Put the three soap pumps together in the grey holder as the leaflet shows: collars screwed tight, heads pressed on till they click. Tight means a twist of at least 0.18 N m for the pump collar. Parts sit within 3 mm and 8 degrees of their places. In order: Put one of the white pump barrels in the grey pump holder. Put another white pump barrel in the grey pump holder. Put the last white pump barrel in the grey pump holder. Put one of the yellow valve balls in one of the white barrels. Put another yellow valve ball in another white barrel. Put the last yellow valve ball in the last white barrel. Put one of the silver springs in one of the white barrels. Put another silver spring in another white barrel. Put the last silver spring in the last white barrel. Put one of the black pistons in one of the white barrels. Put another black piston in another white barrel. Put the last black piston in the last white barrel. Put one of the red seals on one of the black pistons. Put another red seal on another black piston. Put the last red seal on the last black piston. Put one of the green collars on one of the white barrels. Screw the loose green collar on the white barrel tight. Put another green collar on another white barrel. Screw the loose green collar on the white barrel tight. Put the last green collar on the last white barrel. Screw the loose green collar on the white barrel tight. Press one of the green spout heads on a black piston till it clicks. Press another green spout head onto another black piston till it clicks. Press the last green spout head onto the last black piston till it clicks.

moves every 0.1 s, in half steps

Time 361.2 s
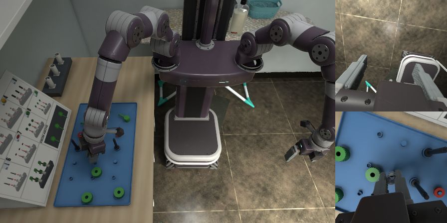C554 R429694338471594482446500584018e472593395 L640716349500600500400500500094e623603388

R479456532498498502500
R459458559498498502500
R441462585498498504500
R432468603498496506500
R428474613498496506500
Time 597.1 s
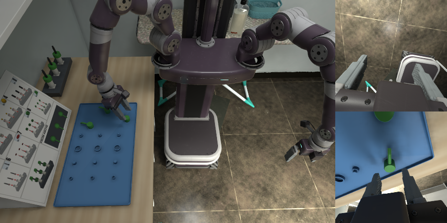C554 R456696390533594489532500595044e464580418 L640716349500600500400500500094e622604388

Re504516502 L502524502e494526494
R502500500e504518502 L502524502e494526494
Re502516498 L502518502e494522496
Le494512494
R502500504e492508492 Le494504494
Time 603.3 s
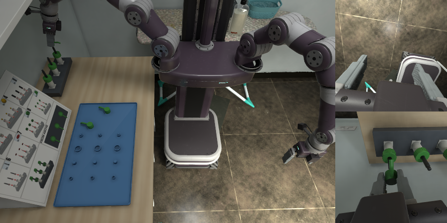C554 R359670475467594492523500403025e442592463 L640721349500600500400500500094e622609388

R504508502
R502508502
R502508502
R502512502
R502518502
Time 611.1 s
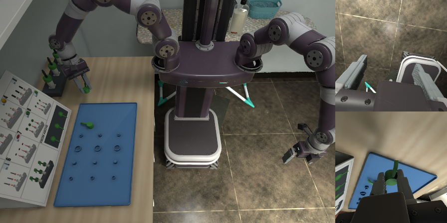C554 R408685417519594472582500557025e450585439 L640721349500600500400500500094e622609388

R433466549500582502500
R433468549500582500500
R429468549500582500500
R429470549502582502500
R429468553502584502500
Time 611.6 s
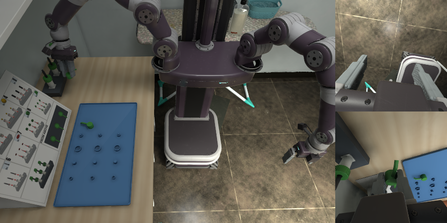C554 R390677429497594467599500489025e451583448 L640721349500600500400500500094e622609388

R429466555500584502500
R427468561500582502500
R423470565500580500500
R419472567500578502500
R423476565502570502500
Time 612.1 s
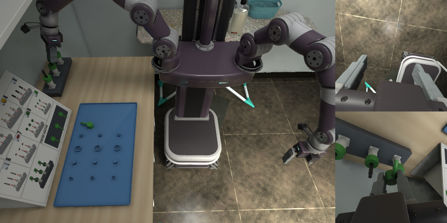C554 R367668447473594480558499418025e448585453 L640721349500600500400500500094e622609388

R439482553502552502500
R459490537502532502500
R480498520502514502500
R496500508
hold
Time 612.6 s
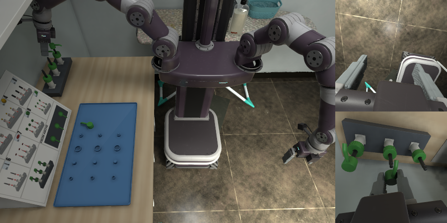C554 R359666454469594487539500408025e443588454 L640721349500600500400500500094e622609388

hold
R502500500500500500500
hold
R504504502
R508512502498498500500
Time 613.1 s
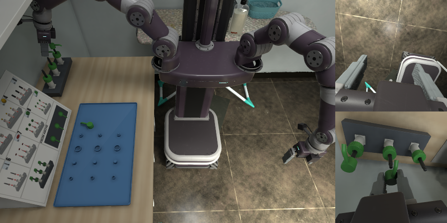C554 R359667454469594487539500408025e443588454 L640721349500600500400500500094e622609388

R508514502
R504514502
R502512502
R502508502
R502506502
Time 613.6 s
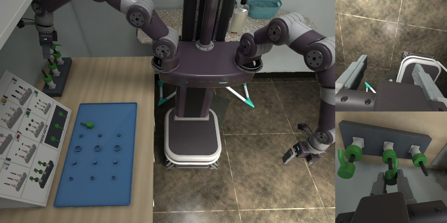C554 R360670454469594486540499408025e442589455 L640721349500600500400500500094e622609388

R502508502
R502510502
R504514502
R504520502
R502524502
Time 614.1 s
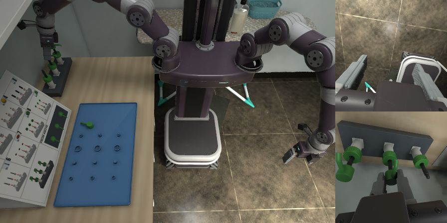C554 R360672454468594486540500408025e442590455 L640721349500600500400500500094e622609388

R502524502
hold
R504512502
R504506502
R504502502
hold
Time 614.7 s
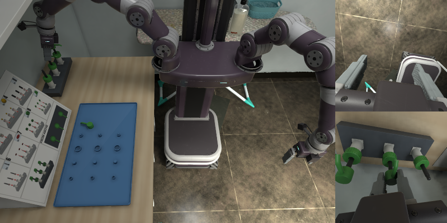C554 R360673454469594486540499408025e442591455 L640721349500600500400500500094e622609388

hold
R504502502500500500517
hold
hold
R502498502
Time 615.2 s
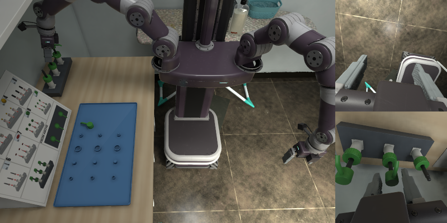C554 R360673454469594486540499408042e442591455 L640721349500600500400500500094e622609388

hold
hold
hold
R514480502500494500500
R528462498500488500500
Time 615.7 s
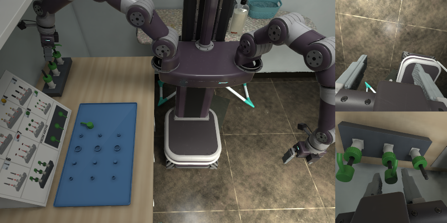C554 R361670454469594485543500410042e443589455 L639721349500600500400500500094e622609388

R544462479500478500500
R557474455500468500500
R569494425500452500500
R578516401500436498500
R580532393500424498500
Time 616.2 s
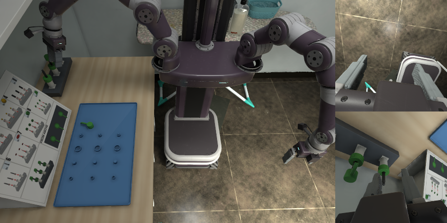C554 R378668435478594474577501436042e452581449 L640721349500600500400500500094e622609388

R578542393498418498500
R576546399498414498500
R572548403498412500500
R570548407498412500500
R572548409498412498500
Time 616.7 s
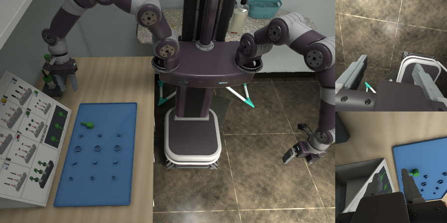C554 R397681407504594467599501512042e451584439 L640721349500600500400500500094e622609388

R571548411498414498500
R571548413498414498500
R569546413498418500500
R563544417498428500500
R549534437498448500500
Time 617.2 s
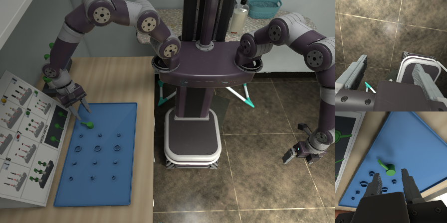C554 R414694384525594478565500576042e447592422 L640721349500600500400500500094e622609388

R535524461498466500500
R520512482498482500500
hold
hold
hold
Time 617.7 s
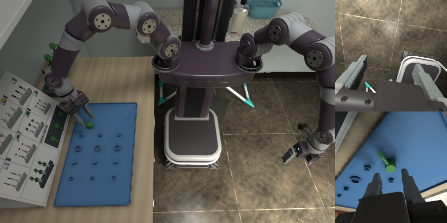C554 R417696380528594480556500583042e447595418 L640721349500600500400500500094e622609388

R502516502500502500500
R502532502500504500500
R502530502
R502520502
R504514502
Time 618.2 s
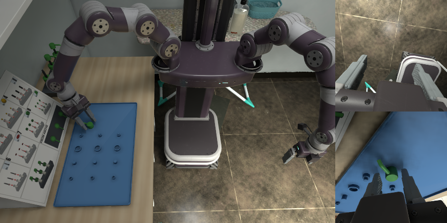C554 R417702380528594480558500582042e445598417 L640721349500600500400500500094e622609388

R504510502
R502508502
hold
R502502504
R502500504500500500460
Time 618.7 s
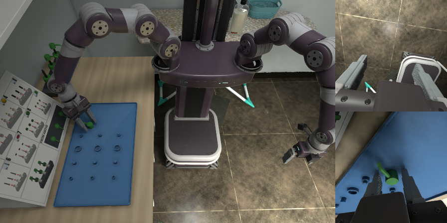C554 R417704380528594480558500582042e445600416 L640721349500600500400500500094e622609388

R502500502500500500460
R502500502500500500470
hold
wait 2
R504488502
R502476504
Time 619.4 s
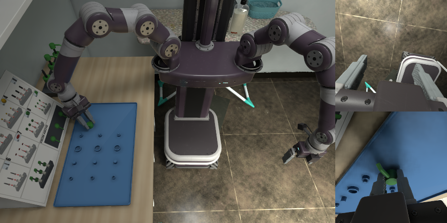C554 R417703380528594480558500581025e445599417 L640721349500600500400500500094e622609388

R500470514500490502500
R496472528502476504500
R489476544504454508500
R483478558504434510500
R477478566504422512500
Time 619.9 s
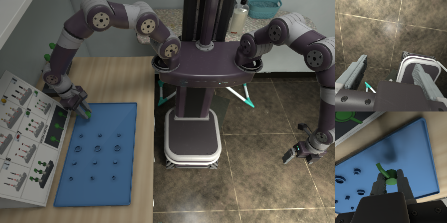C554 R414696391527596493521502598025e446595419 L640721349500600500400500500094e622609388

R473480566504416512500
R471482564502412510500
R469480559500412510500
R469478553500412508500
R467474549500412506500
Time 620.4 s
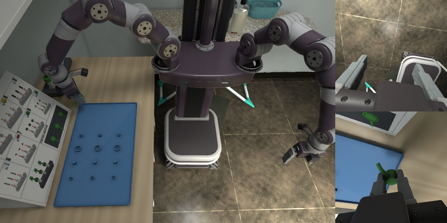C554 R405690406516598510442501582025e446590423 L640721349500600500400500500094e622609388

R463474545500412504500
R459472543500412502500
R457470541500412502500
R455468537502412502500
R453466535504412500500
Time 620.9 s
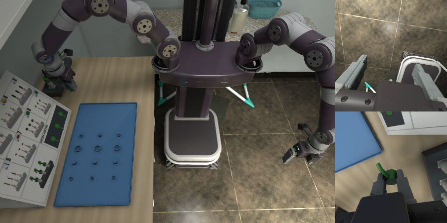C554 R393682417502598518401500511025e447587427 L640721349500600500400500500094e622609388

R451464535506414500500
R449464535506414502500
R447462533506412504500
R439458533508414508500
R433458533508416510500
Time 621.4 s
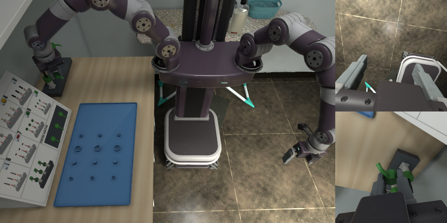C554 R377672426483597519424500435025e448584432 L640721349500600500400500500094e622609388

R427464533508418510500
R425468533508424510500
R436478529504444510500
R454488523502464508500
R476496514502480506500
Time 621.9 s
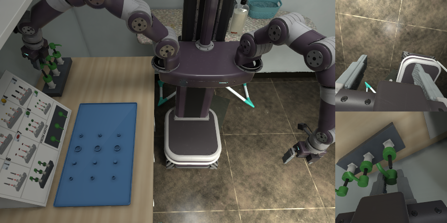C554 R361666433469594511469500405025e444586438 L640721349500600500400500500094e622609388

R494498504
hold
hold
R506508502
R508516502498502498500
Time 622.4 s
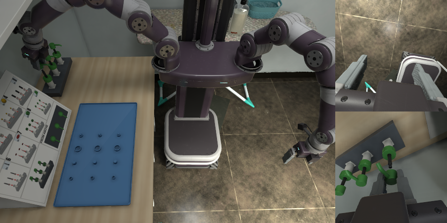C554 R361667433468594510470500405025e444586438 L640721349500600500400500500094e622609388

R506516502
R504512502
R502510502
R502508502
R502508502
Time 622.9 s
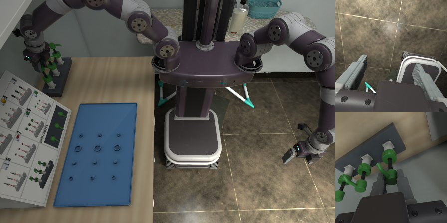C554 R361670433468594510469500405025e443587438 L640721349500600500400500500094e622609388

R504508504
R504512504
R502516502
R502520502500500500500
R504524502
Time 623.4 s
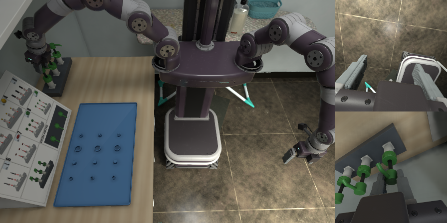C554 R361672433467594510469500405025e443588438 L640721349500600500400500500094e622609388

R504522502
hold
R502508502
R502502504
R502500504
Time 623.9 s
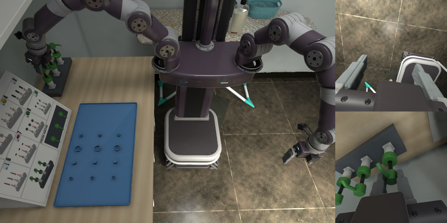C554 R361673433468594510469500405025e442588438 L640721349500600500400500500094e622609388

hold
R504500502
hold
hold
R502500502500500500517
hold
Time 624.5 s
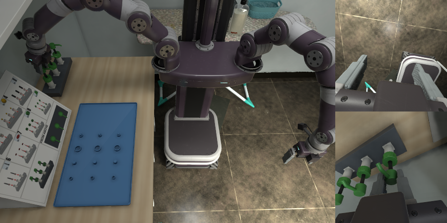C554 R361673433468594510469500405039e442588438 L640721349500600500400500500094e622609388

hold
hold
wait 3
R526496504
R554492507500500500513
R586486509
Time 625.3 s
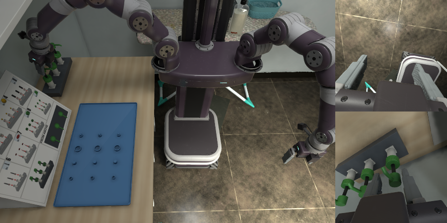C554 R364672433468594510469500405043e447584438 L639721349500600500400500500094e622609388

R610482512500498500515
R624480516
R630480518
R632480518
R632480518
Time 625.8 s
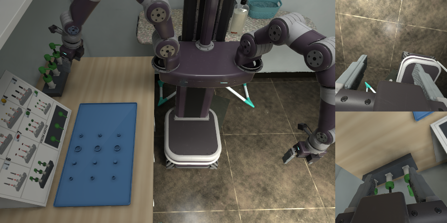C554 R399667436467594510470500405070e473569442 L640721349500600500400500500094e622609388

R624482518
R614484516500502496500
R586488513
R558492509
R530498506
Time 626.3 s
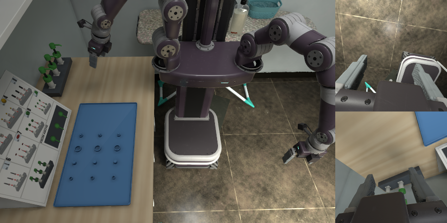C554 R425663439467594510470500405070e497565446 L640721349500600500400500500094e622609388

hold
hold
hold
hold
hold
R502498504
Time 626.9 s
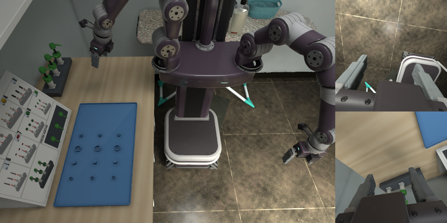C554 R426663439468594510469500405070e498565446 L640721349500600500400500500094e622609388

R502496504
hold
hold
hold
hold
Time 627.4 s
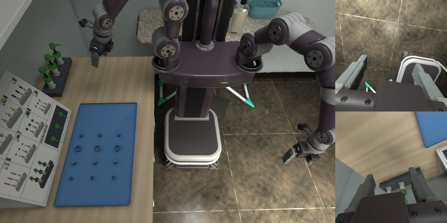C554 R426663439468594510469500405070e498565446 L640721349500600500400500500094e622609388

hold
hold
hold
hold
hold
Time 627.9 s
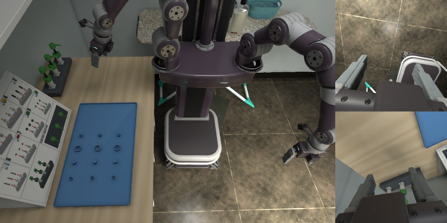C554 R426663439468594510469500405070e498565446 L640721349500600500400500500094e622609388

done
